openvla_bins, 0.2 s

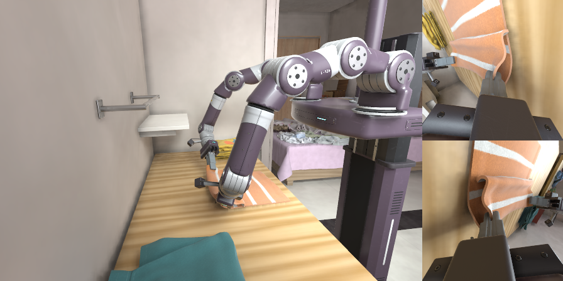R 5 122 1004, 14 80 -58, 47 -57 -67, 3. L 42 188 763, -9 41 91, -30 86 -42, 3. Base. Camera 1212, -3 -96 -26

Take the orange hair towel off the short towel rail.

121 134 129 128 128 129 0 121 134 128 128 126 130 0 128 128 128
